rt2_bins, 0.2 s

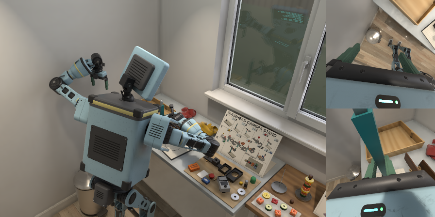R 473 -15 193, 42 80 -43, 89 -46 1, 23. L 333 420 405, 0 1 -100, 1 -100 -1, 110. Base. Camera -996 -820 1370, 73 40 -55, 48 -88 0

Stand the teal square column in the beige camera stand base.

0 128 127 124 128 128 128 255 128 128 128 128 128 128 0 128 128 128
